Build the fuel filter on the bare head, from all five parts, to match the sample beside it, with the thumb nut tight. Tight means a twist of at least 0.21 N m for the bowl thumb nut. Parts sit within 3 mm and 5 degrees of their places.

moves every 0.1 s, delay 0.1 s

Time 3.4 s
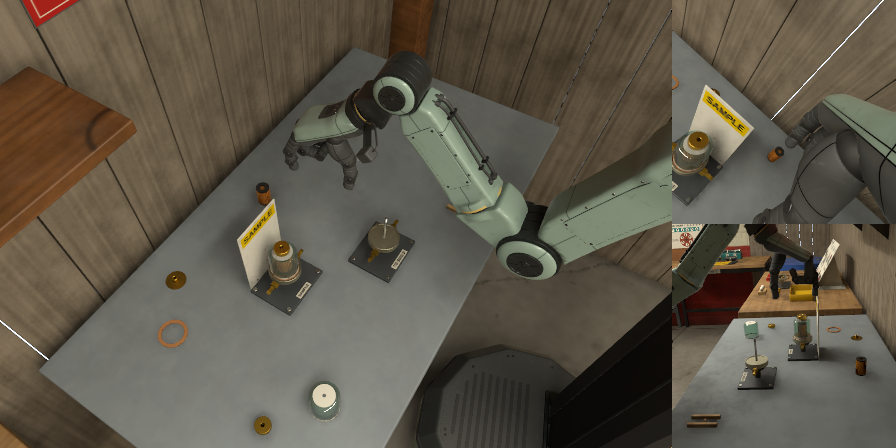C555 R491679402499600501409499542061t520502648i520611650m507552590r486548580e578678361

R500500499t500502500i500498500
R498500492t500506500i500494500
R495500485500501500500t500507501i500494501m500500499r500500499
R492500477t500516500i501485500m500500497r500501497
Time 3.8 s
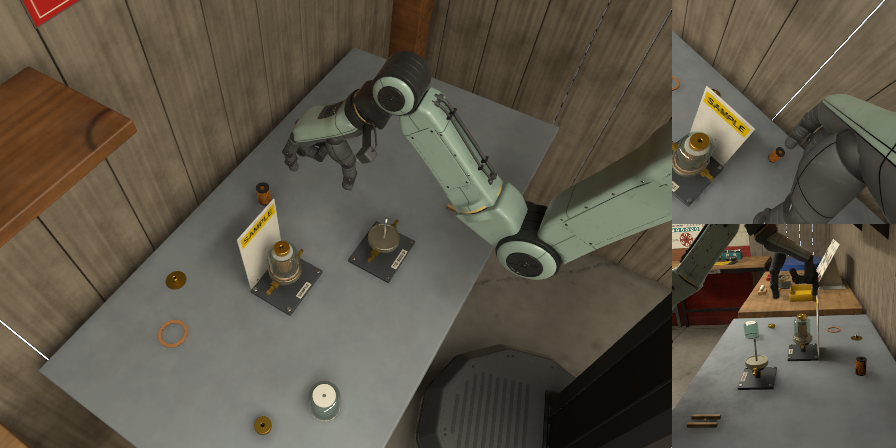C555 R491679399499600501409499541055t520505648i520607650m507552590r486548580e578678360

R489500469500501500500t500503500i500497500m501500500r500501500
R486500464500502500500t500497500i500503500m500500501r500500501
R483500460500502499500i499507500m500500502
R481501460500502499500
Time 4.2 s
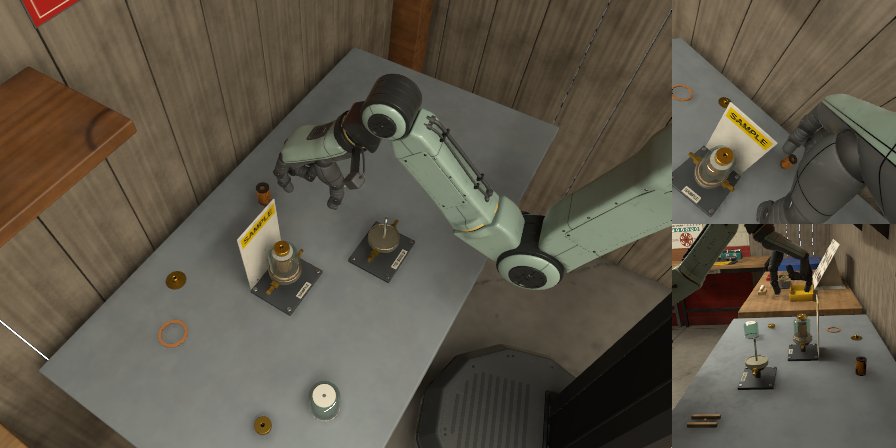C555 R485680385500600501410499544049t520510649i520603650m508552589r486549579e575678354

R480501461500502500500
R478500462500502501500
R475500463
R473501464500502500500
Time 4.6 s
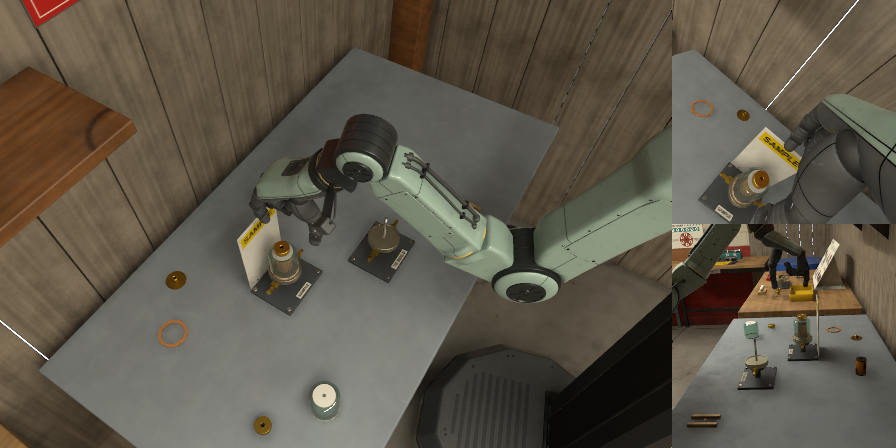C555 R475680368500600501412499547052t520508649i519605650m508552590r486549580e569676347

R471501466
R467501471500502500500
R463503476
R461506482499501501500
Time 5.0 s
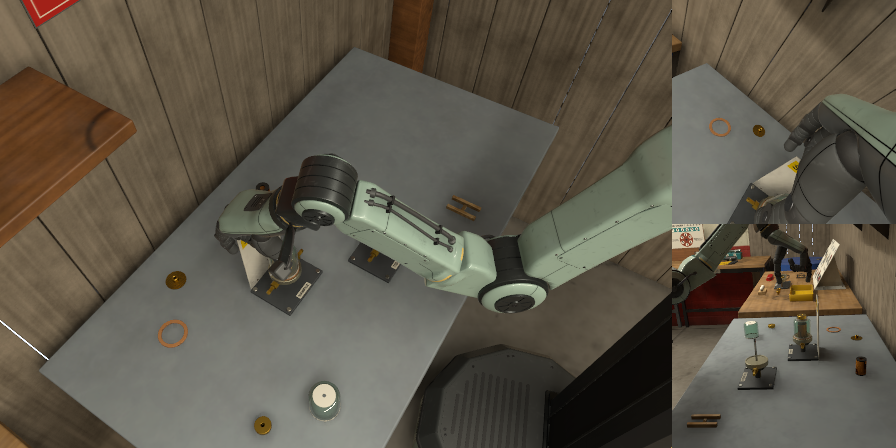C555 R461680354501600502413500550052t520508649i519605650m508552590r486549580e559671342

R459508487499501501500
R458510492500501501500
R458512496500501501500
R458513500
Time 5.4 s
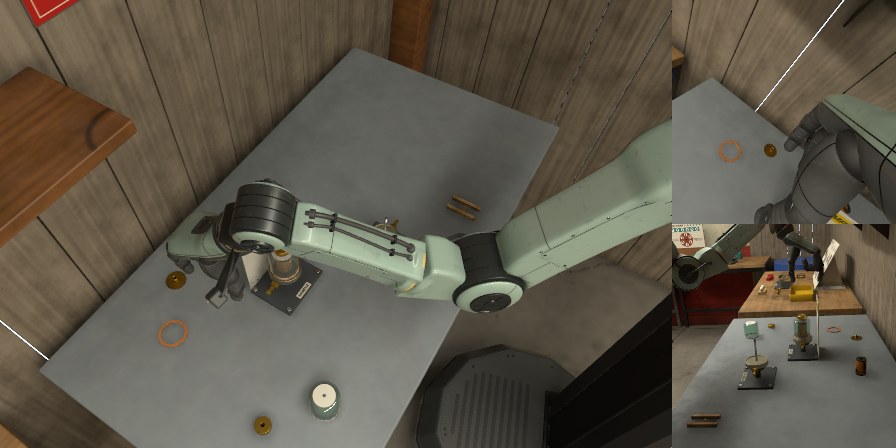C555 R443685349501600501414501551052t520508649i519605650m508552590r486549580e547662340

R458513503500501502500
R462512505
R468510505
R475508505
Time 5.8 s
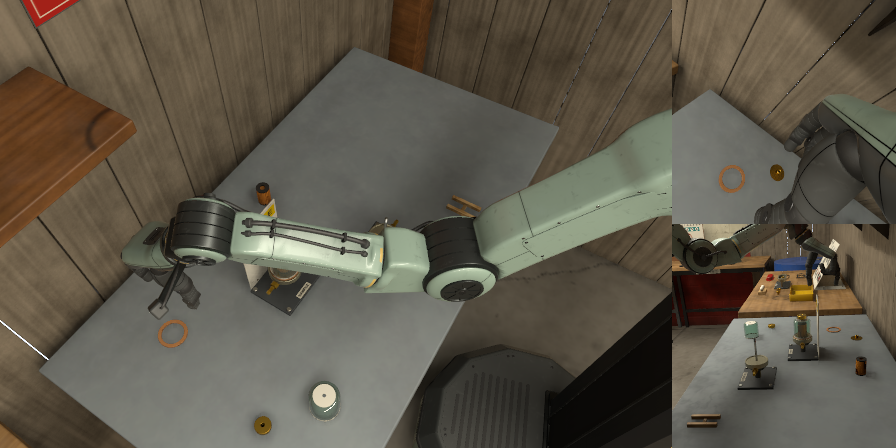C555 R425690350501600501415501552052t520508649i519605650m508552590r486549580e536651340

R483505505
R491502504
hold
R500500501
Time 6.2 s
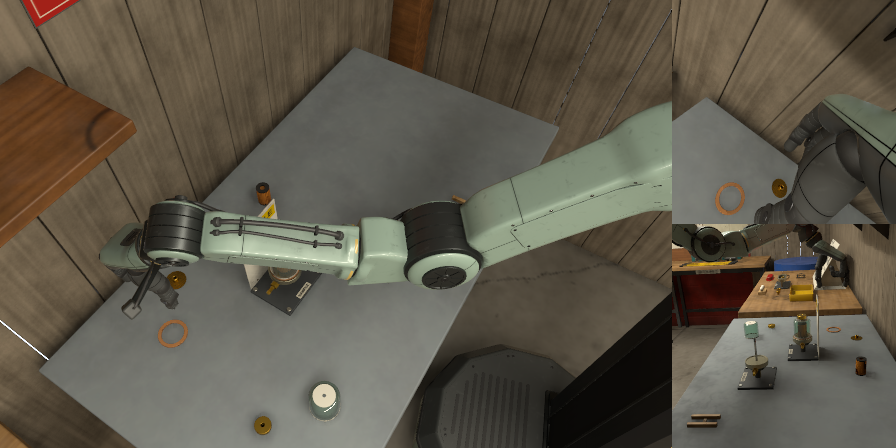C555 R419692351500600501415500552052t520508649i519605650m508552590r486549580e532647341

hold
hold
R500504500e500504500
R500511500e500511500
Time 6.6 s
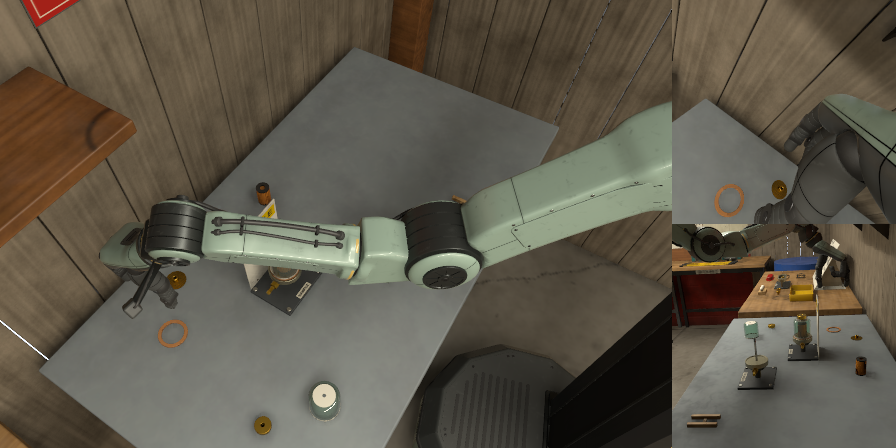C555 R419692351500600501415499552052t520508649i519605650m508552590r486549580e532648341

R500518500e500517500
R500523500e500520500
R500524500e500521500
R500523500e500521500
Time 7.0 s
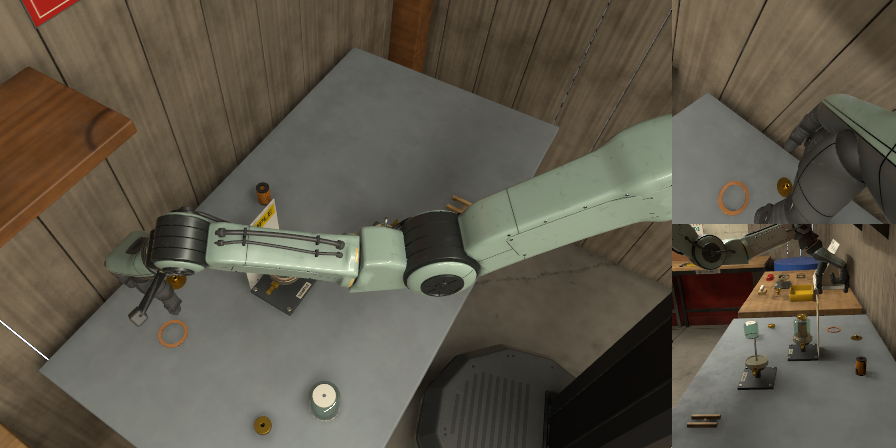C555 R419701351500600501415499552052t520508649i519605650m508552590r486549580e533656341

R500520501e500520500
R500518501e500519500
R500518500e500519500
R500519500e500519500
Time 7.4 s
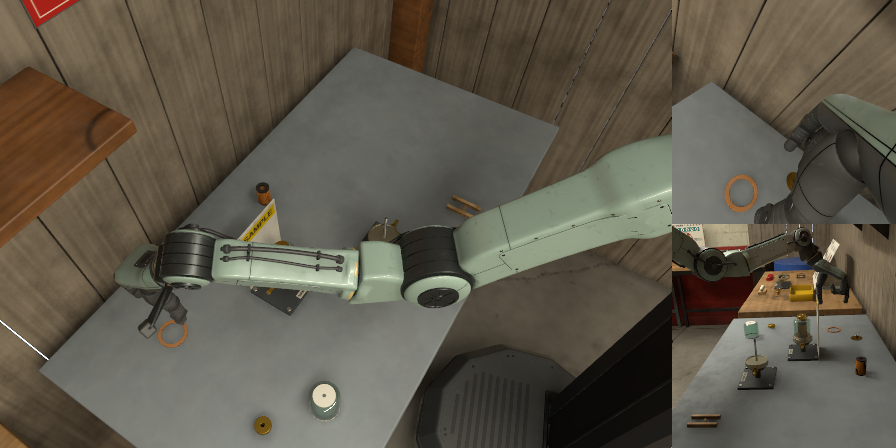C555 R419710351500600501415499552052t520508649i519605650m508552590r486549580e533665341

R500518500e500519500
R500518500e500519500
R500517500e500519500
R500512500e499518500
